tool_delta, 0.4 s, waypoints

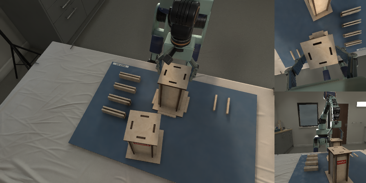R 108 603 452, 0 100 0, -94 0 33, 115. Base. Camera 838, -6 85 53, 100 8 0

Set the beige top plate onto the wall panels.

R500500504500500500485
